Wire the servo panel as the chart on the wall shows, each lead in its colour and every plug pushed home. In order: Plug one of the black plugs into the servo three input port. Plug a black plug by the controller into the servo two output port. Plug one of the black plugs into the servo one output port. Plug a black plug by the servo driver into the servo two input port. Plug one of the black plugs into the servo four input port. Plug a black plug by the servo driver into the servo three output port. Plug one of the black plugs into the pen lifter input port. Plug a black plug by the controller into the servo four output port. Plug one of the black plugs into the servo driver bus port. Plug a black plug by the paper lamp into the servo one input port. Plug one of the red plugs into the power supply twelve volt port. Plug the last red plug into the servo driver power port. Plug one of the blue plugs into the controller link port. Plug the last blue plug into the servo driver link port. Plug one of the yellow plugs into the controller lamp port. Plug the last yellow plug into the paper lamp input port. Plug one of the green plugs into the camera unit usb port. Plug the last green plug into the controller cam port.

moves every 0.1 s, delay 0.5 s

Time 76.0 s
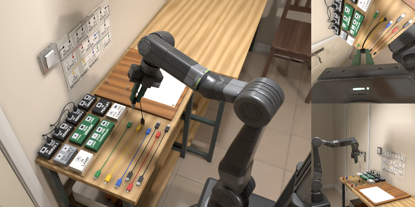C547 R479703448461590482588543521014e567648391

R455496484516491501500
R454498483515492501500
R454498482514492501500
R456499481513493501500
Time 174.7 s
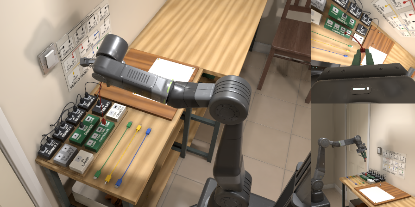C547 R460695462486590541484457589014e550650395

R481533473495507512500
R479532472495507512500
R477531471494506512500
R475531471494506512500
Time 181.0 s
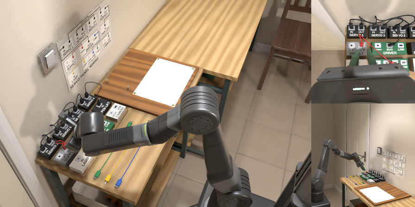C547 R422743427452583529533487594024e530656391

R507498510505493483500
R507499510504493484500
R507499510504493484500
R506499510503493483500
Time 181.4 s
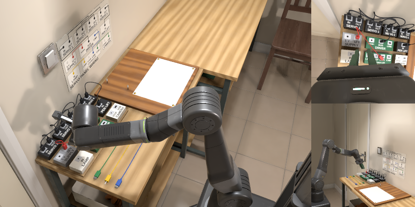C547 R428737429469589532519472594024e531656390

R506499510503493483500
R507499510503493484500
R507499509502493484500
R506499509502493483500
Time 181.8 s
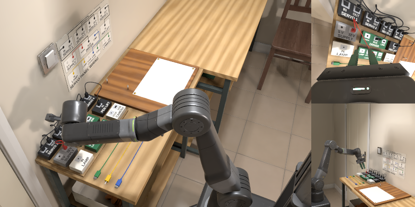C547 R430737433488592536500464593029e524658391

R506499509501493483500
R507499509501494483500
R507499510500494483500
R507501510500494483500
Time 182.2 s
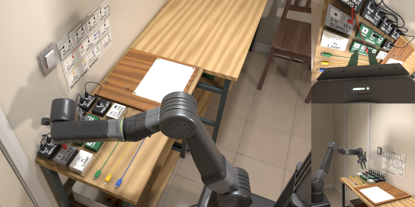C547 R433737437507591540481462590029e516663392

R507502510500494483500
R507504509499494483500
R507507509498494483500
R507510508498494483500
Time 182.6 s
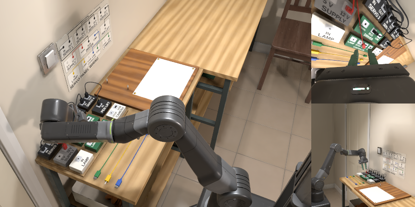C547 R435736441525587543463468587029e508668393

R507513507498495483500
R507515506498496485500
R506514505499497489500
R504510503499498493500
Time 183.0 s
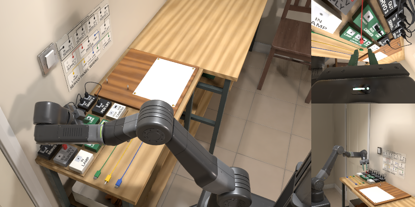C547 R438737445542579545448480583029e500674395

R502505501
hold
hold
R504507503500499501500
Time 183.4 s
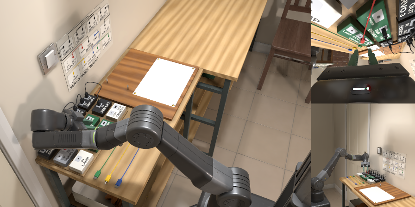C547 R440743448557568546439497579029e493681397

R507515505500497501500
R507517506
R506514505
R504508503
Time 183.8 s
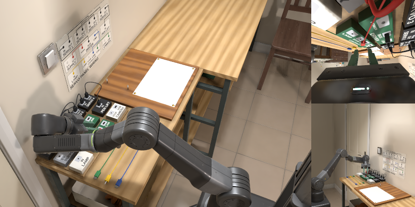C547 R441746448560565547438502578029e491684398

hold
hold
R501499500500500500471
hold
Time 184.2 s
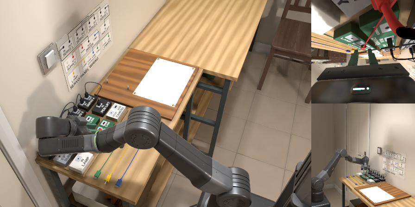C547 R443751450559565548436501576029e492683398

hold
hold
hold
hold
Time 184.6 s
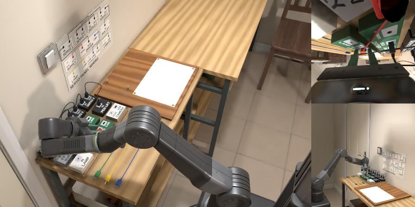C547 R444753451559565548436501577029e492683398

R501494499501501504500
R500488499501502508500
R500484499502503512500
R499485499502504515500
R498486498502505517500
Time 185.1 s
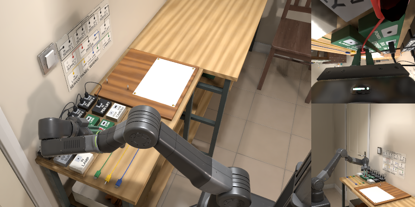C547 R444753451559565548436502577014e492683398

R497488498501506517500
R496492498501506517500
R496495498501506517500
R495497498500506518500
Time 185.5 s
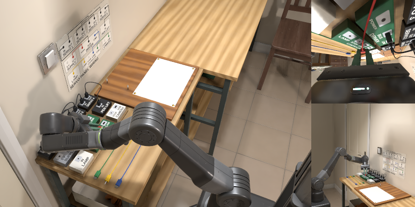C547 R443748450550572548440489579014e498677398

R494498498500506518500
R494498497500507517500
R494499497499507517500
R494499497498507517500
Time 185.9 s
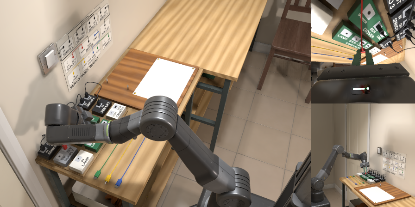C547 R442745450536581546450475583014e504672397

R494499497498507517500
R493499497498507517500
R493499497498507517500
R493499498497507517500
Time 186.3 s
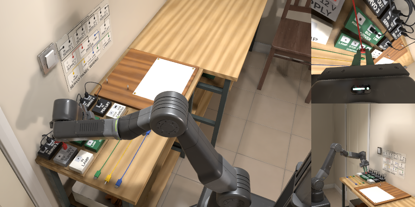C547 R439744449519588544467464587014e511666397

R493498498496507517500
R493499497496507517500
R492499496496507517500
R492499496495507516500
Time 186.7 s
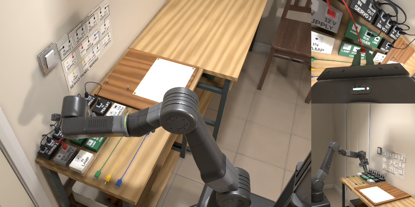C547 R435744447498592540488460591014e519661396

R492499497494507516500
R491500498494507516500
R491500498494507516500
R491502498493507516500
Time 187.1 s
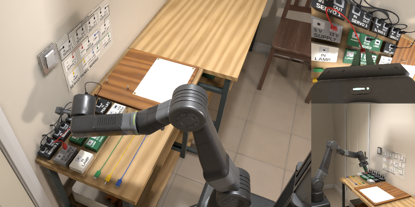C547 R432744446481591536506464593014e523659396

R490504499493506516500
R489506500493506515500
R489507500493505514500
R491507501495504511500
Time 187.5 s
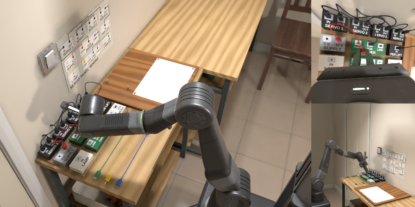C547 R428744445464588532523475594014e528657396

R494506501496503508500
R497503500
hold
R501499500500500501500
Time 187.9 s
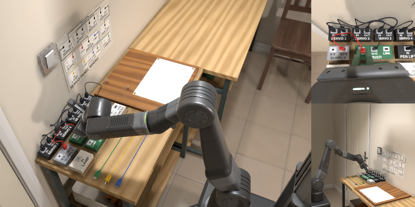C547 R422747445446580527537494593014e529657397

hold
hold
hold
R501500499
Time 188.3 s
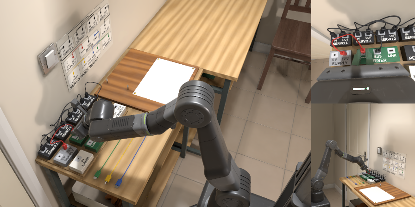C547 R420749445441576526540500592014e527657398

R501501499
R501502500
R501503500
R501504500
R501505500
R501507500
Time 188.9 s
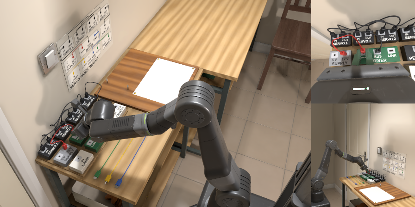C547 R420749445440576526540500592014e527657398

R501508500
R501509500
R501510500
R501512500
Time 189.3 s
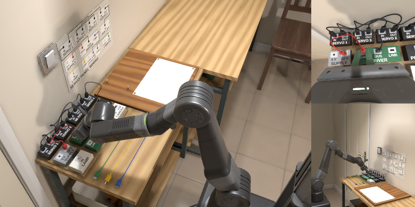C547 R420750445440576526540500592014e527657398

R500514500
R501512500
R501515500
R501517500
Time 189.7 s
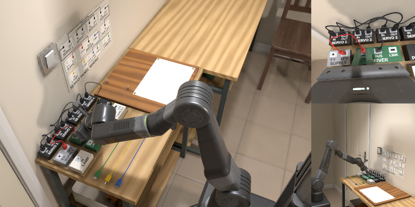C547 R420751445439575526540500592014e526658398

R500501500500500499500
R500501500499500497500
hold
hold
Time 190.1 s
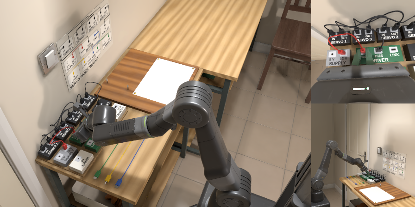C547 R420752445439574526540500592014e526658398

hold
hold
R501501499500500499510
hold
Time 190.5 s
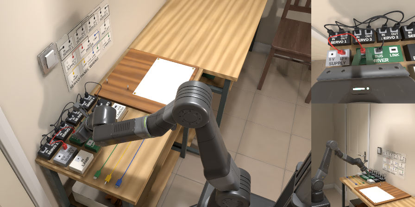C547 R420752445439575526539500592014e526658398

hold
R501501499499500499500
hold
R501499500
R503497499500501500500
R509490497498502500500
R516481494495502500500
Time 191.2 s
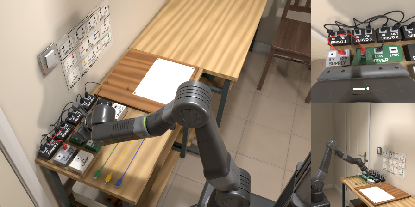C547 R420753445440576526540500592017e526658398

R523471491491504500500
R526467489488506500500
R526470487486507500500
R524478487484508499500
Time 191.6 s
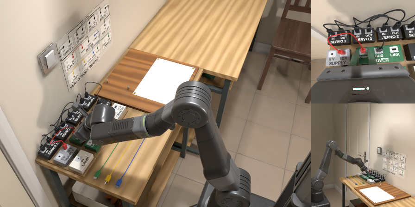C547 R421752445441576526540501591024e527657398

R520487486483508498500
R517494486483508498500
R516499486483509498500
R516500486483509498497
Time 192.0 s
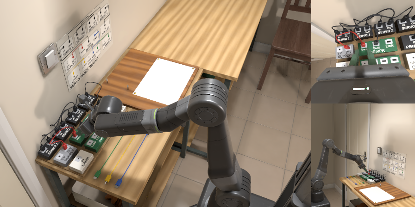C547 R429742441442579520545511588024e538653396

R516502485484508497500
R515503485484508496500
R515504486484509496500
R514504486484509496500
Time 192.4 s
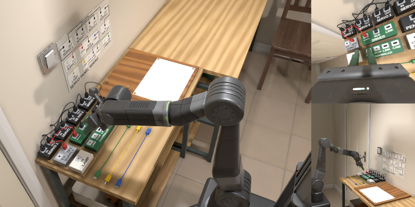C547 R438736436445583507556531577024e547651394

R514504485484509495500
R514504486485509495500
R514504486485509495500
R515504486484508494500
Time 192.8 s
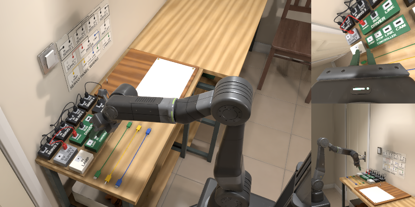C547 R444736429448585494566545560021e551650394

R515504486484508494500
R514503486485509494500
R513503485486508493500
R513504486485508492500
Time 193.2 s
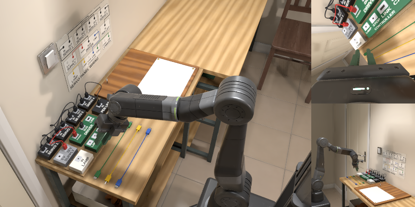C547 R450738423451585481576552538021e553649394

R514505487485508492500
R514504487486508492500
R513504486486508492500
R512505486485508491500
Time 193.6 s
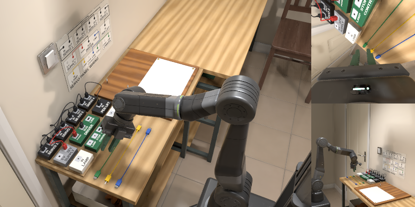C547 R457740416456583466585551513021e555649394

R511507487486508490500
R510509488486507490500
R509511488486507490500
R508513489486507490500
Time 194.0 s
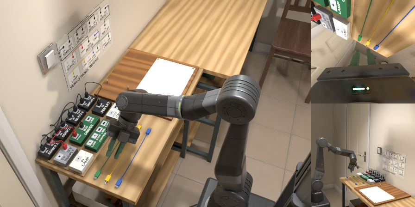C547 R462742411460580455590543494021e555649395

R506515489487507490500
R504515491489506491500
R502514493491504493500
R501511495494503495500
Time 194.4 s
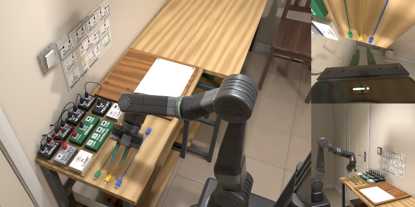C547 R467746405465573441593524474021e552650397

R500506498497501497500
hold
hold
hold
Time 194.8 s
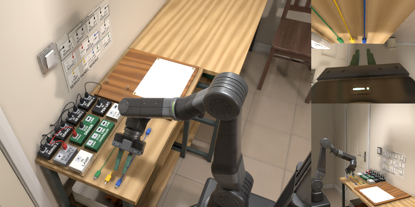C547 R469751401468567433593507463021e547651400

R499508496500501500500
R497515492
R497517492500501500500
R498514493
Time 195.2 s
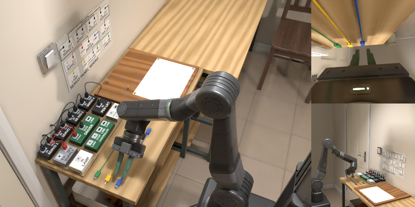C547 R468754400470564430592500461021e543652402

R499508496
hold
R501500500
R501500500500500500479
